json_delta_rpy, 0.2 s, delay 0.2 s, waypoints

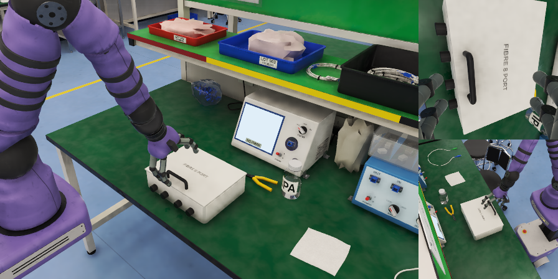R 437 -120 897, 43 0 -90, 90 0 43, 109, tips 18 -62 146, 18 62 147, -18 63 147, -18 -63 147. Camera -105 -730 1504, 63 56 -54, 67 -75 0

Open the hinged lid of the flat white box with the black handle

{"arm": {"position": {"x": 4.5, "y": 0.6, "z": -4.8}, "rotation": {"roll": 0.0, "pitch": -0.1, "yaw": 0.1}, "grip": 0.87, "thumb": {"thumb_x": 0.0, "thumb_y": -0.3, "thumb_z": -0.1}, "index": {"index_x": 0.0, "index_y": 0.5, "index_z": -0.1}, "middle": {"middle_x": 0.0, "middle_y": 0.5, "middle_z": -0.1}, "ring": {"ring_x": 0.0, "ring_y": -0.5, "ring_z": -0.1}}}
